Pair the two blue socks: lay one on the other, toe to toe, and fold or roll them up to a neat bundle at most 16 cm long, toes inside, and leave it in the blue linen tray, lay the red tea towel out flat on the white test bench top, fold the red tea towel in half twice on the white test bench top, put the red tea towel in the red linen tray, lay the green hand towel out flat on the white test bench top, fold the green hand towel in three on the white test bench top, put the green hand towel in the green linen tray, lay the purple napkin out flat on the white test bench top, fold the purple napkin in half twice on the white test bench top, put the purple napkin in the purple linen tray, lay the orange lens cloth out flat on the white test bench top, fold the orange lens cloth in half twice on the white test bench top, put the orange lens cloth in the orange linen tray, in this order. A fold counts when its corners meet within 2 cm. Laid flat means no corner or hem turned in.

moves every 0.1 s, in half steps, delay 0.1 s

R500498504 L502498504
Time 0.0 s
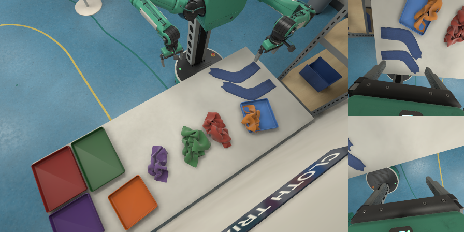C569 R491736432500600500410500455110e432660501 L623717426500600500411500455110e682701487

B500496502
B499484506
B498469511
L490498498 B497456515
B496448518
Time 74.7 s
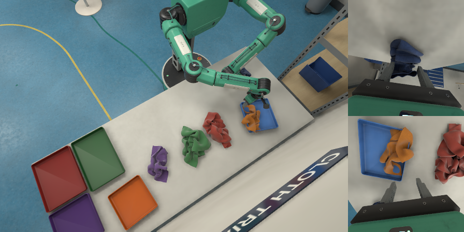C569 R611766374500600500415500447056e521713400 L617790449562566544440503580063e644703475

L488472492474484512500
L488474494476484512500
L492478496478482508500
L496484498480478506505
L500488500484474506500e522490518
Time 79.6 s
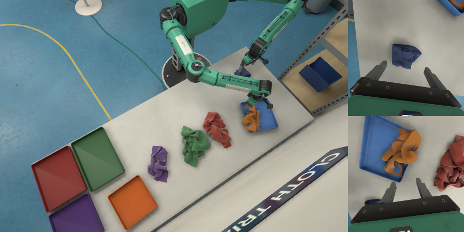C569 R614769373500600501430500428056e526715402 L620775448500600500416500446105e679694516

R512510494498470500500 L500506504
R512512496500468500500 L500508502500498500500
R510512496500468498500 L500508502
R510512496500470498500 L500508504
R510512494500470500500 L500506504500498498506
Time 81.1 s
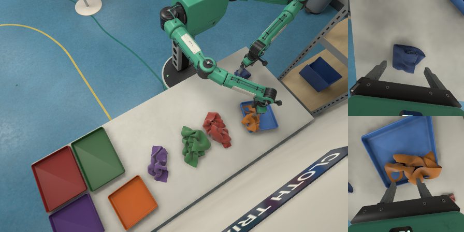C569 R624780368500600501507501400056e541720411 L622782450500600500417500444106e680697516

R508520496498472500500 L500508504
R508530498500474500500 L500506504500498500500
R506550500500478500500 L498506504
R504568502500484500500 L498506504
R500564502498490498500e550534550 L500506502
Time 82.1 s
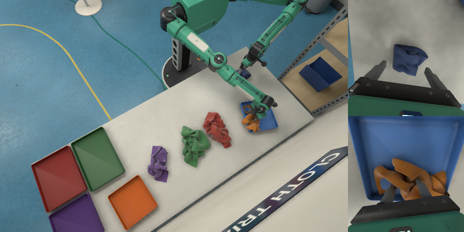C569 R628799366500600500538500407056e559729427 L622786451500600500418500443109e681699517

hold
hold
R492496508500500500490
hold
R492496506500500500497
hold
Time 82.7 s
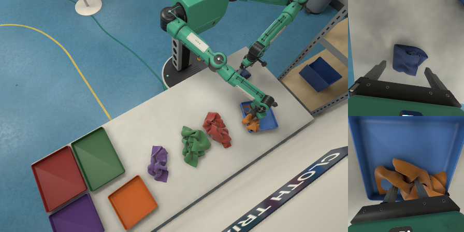C569 R628799366500600500538500407046e558729427 L622786451500600500418500443109e681699517

R492496506500500500490
hold
Re494504494
hold
hold
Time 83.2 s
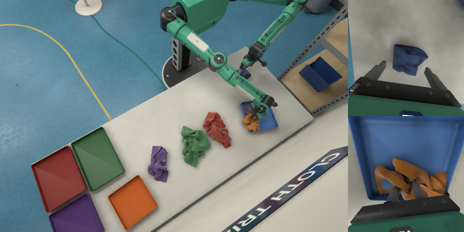C569 R628799367499600500538500407034e558729426 L622786451500600500418500443109e681700517

hold
hold
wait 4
R492498506500500500490
R492498506500500500490
R492496506500500500490
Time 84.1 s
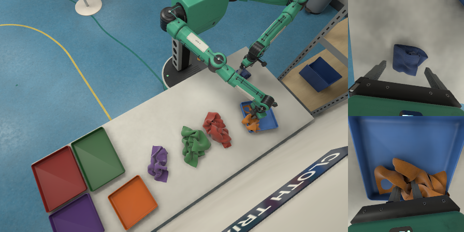C569 R628799366499600500538500407024e558729427 L622786451500600500418500443109e681700517

R492496506500500500490
R494496506500500500491
R494496506500500498493e494504494
hold
R490498504500500500495
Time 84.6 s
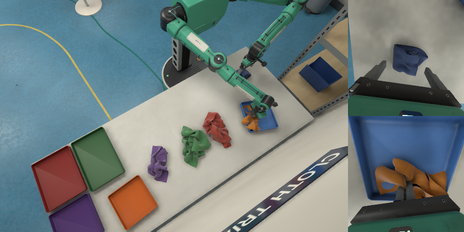C569 R628799366500600500538500407004e557729426 L622786451500600500418500443109e681699517

hold
hold
hold
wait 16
R492490506e484504484
R492482508e470506470
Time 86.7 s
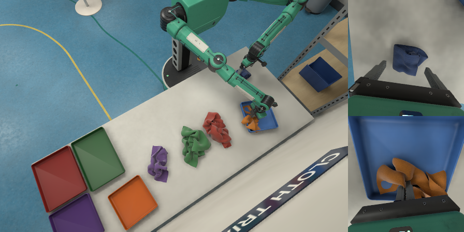C569 R628799366500600500538500407002e557729425 L622786451500600500418500443109e681700517

R488472506e466500468
R490464506e476494478
R492460506e484490486
R492460508e490488490
R492458506
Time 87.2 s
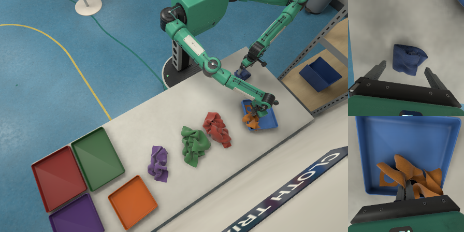C569 R627792367500600500538500407002e548728417 L622786451500600500418500443109e681700517

R492460504
R492462506
R494464506
R492470504
R494476504
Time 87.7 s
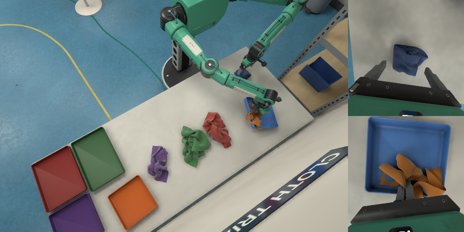C569 R627783368500600500538500407002e545726414 L622786451500600500418500443109e681699517

hold
R496492502
R496496502
hold
hold
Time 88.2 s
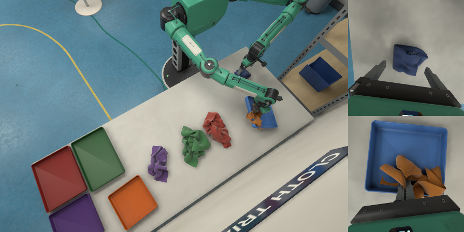C569 R626781368499600500538500407002e545724414 L622786451500600500418500443109e681699517

hold
R496496504
R494496506
hold
hold
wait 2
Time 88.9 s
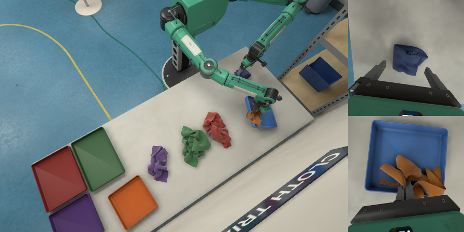C569 R626781368499600500538500407002e544725413 L622786451500600500418500443109e681699517

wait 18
R498502502
R498510500
R500518500
R500522502
R500526502
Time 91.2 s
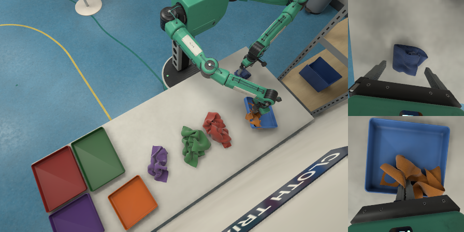C569 R627784368499600500538501407002e545726414 L622786451500600500418500443109e681699517

R500528500
R500528500
R500528502
R498528502
R498526502
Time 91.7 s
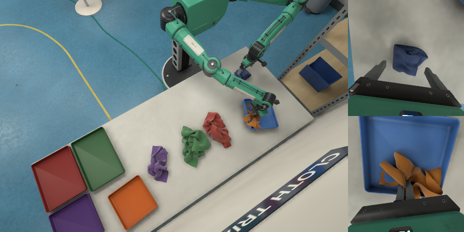C569 R628793367499600501538501407002e549729418 L622786451500600500418500443109e681699517

R498520502
R496514504
R494504504498500500500
R492500504
hold
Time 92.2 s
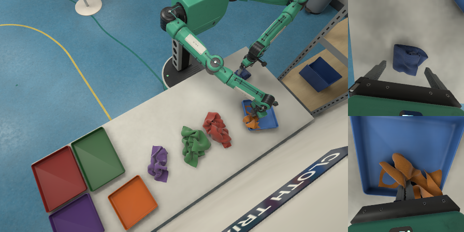C569 R628797367499600500538500407002e554730423 L622786451500600500418500443109e681699517

hold
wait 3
L496498502
R492498508 L494498506 B502500500
R488498514 L492498510 B505500500
R484498516 L490498512 B508500501
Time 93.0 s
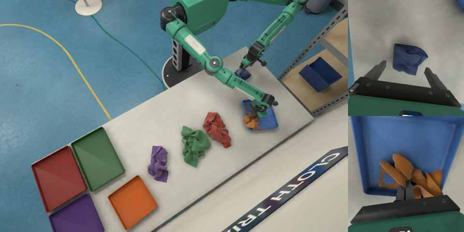C569 R628797367499600500538500407002e553730421 L622786452500600500418499443109e681699516

R482498518 L488498514 B510500501
R482498522e464508474 L486498520 B512500500
R480498526 L482498524 B514500500
R480496526 L482498526 B515500501
R480498526 L482498526 B515500501
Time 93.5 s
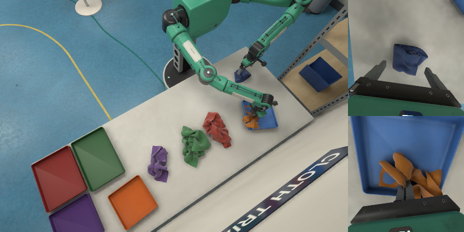C569 R628797367500600499538500408002e543734407 L622785451500600500418500443109e684699513

R480498526 L482498526 B515500500
R480496526 L482498526 B515500500
R482498524 L482498522 B513500501
R484498522 L486500520e498496498 B512500501
R486498518 L488498518 B510500500
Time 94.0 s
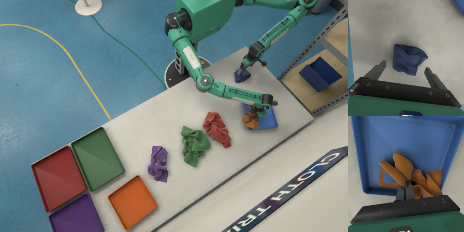C569 R628797367500600500538500408002e539737396 L622786451500600500418500443109e689700508

R490498512 L490498512 B508500500
R492498508 L492498508 B505500500
L494498506
hold
hold
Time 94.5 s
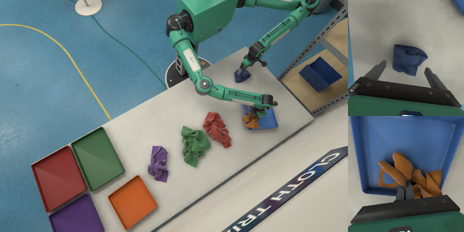C569 R628797367499600500538500408002e538738392 L622786451500600500418500443109e691699505

hold
hold
hold
hold
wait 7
L506494486500504500497
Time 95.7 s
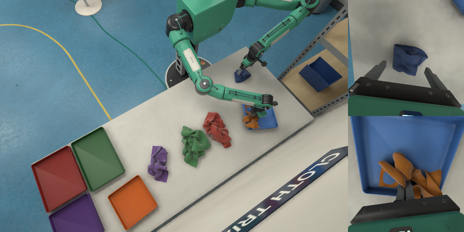C569 R628797367500600500538500408002e538738392 L622786451500600500418500443109e691699505

L518490468500510500487
L530484446500514500500
L540482434500518498490
L542480428500520498500e490494480
L542480428500520500491e488494478
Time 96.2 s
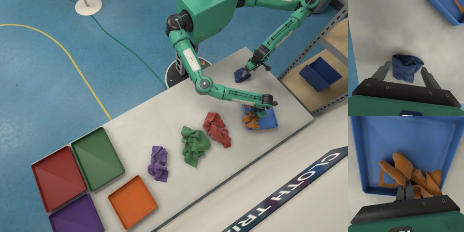C569 R628797367500600500538500408002e538738392 L628783440500600500413500451086e690698503

L542480428500520500500
L544482428498520498491
L544486428498518498500
L544490428500518500494e482508466
L546498428500516500500e478512460
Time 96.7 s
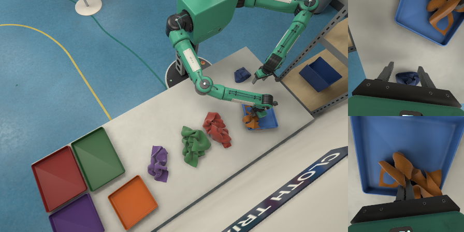C569 R628797367500600500538500408002e538738392 L642778419500600500405500469062e686699496

L546504428498514498493e478518460
L548510428498514498500e476524458
L548512428498514498494e472526454
L548512428498514500500e468530450
L546514428500514500495e462532450
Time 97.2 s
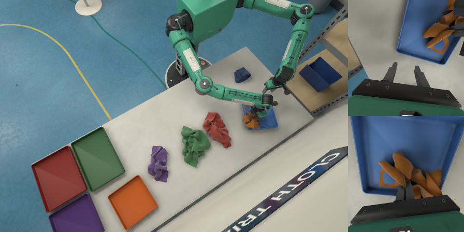C569 R628797367500600500538500408002e538738392 L655781399500600500401500483049e680704485

L542522432498512498500e456536442
L534530438498510498500
L524530452
L512528468
L504518486
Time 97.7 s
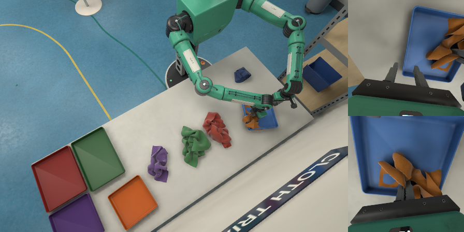C569 R628797367500600500538500408002e537738392 L664788383499600500400500491044e670712473

hold
L500498502
hold
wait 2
L498498502
hold
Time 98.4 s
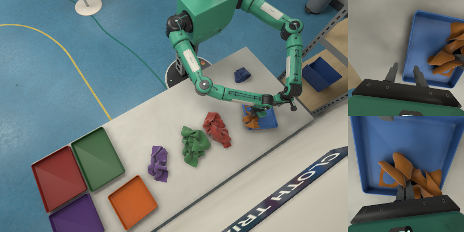C569 R628797367500600500538500408002e537738392 L665789381500600500400500491044e669713473

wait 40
L498504502
L498512502500500500503
L500522502
L500530502500500500497
L500534502
L498532504
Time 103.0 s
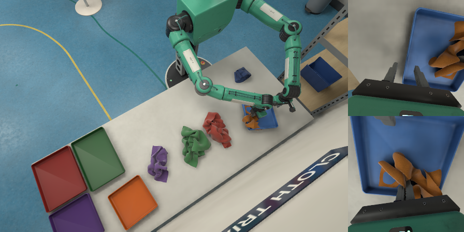C569 R628797367500600500538500408002e537738392 L665794381500600500400500491041e669716472

L498524504
L500518504
hold
hold
L498496502500500500460
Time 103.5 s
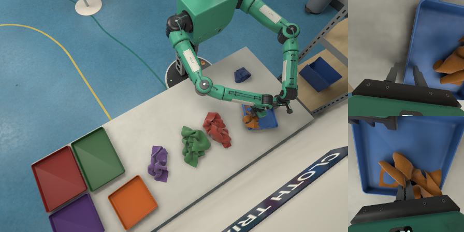C569 R628797367500600500538500408002e537738392 L665801382500600500400500491041e668720472

L498498502
hold
hold
hold
hold
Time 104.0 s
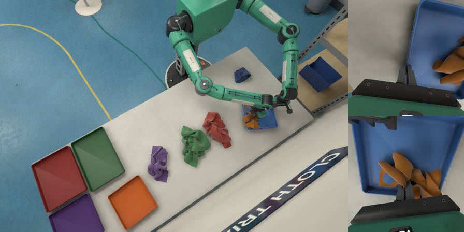C569 R628797367500600500538500408002e537738392 L665801382499600500400499491004e668720472

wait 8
R498496502
R496492502
R494488500
R494486500
R494486502
R494484502
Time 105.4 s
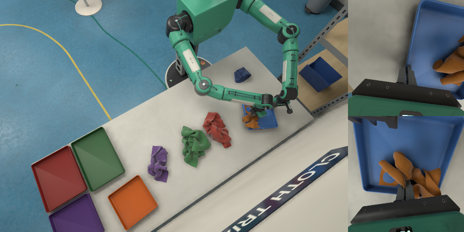C569 R627796367500600500538500408002e536738391 L665801382499600500400499491004e668720472

R496482500
R496482500
R494482502
R494482502
R494482500
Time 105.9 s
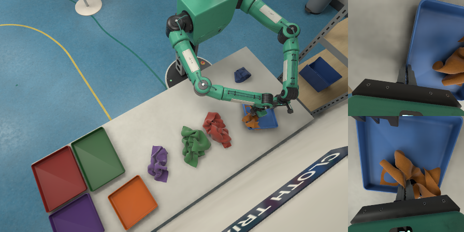C569 R626793367500600500538500408002e535737390 L665800381497600499400497491004e669720473

R492482500 L502502504502500492500
R490484500
R488486502
R488488502
R486488500 L502502504
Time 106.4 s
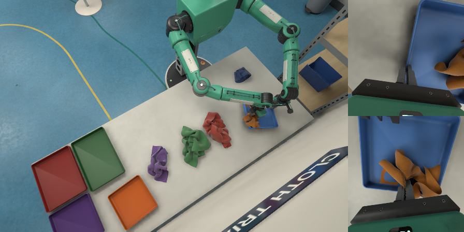C569 R624791367500600500538500408002e533736389 L665800381497600499400497492005e669720473

R486490500
R486490502
R488490502
R486490500
R486492500
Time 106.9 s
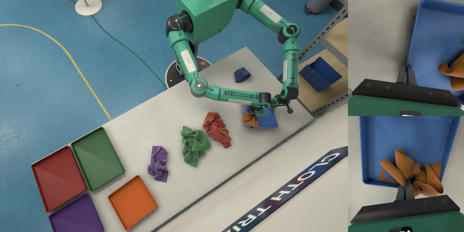C569 R622790366500600500538500408002e530736388 L664800381497600499400497492005e669720473

R498496502500500500500 L498498502500500500500
R502496500
hold
hold
hold
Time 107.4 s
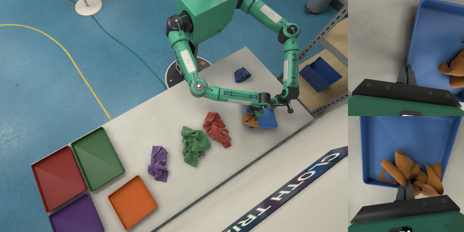C569 R621790366500600500538500408002e530737388 L664800381494600498400494492004e669721473

hold
hold
hold
hold
hold
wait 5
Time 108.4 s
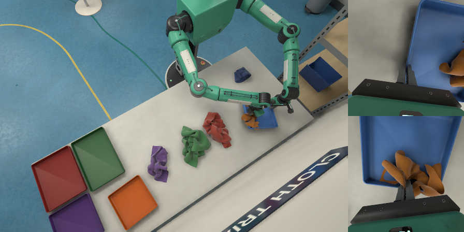C569 R621790366500600500538500408002e530737388 L664800381494600498400494492004e669721473

hold
hold
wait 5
L500500504
hold
hold
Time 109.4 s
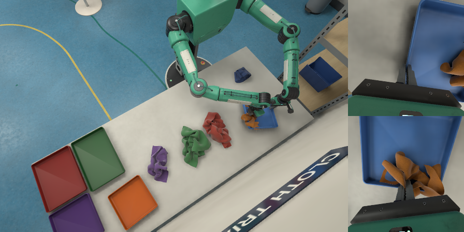C569 R621790366500600500538500408002e530737388 L664799381494600498400494492004e669721473

R500496502
R500502502
R500510502
R502516502
R502514502
R500512502500500502518
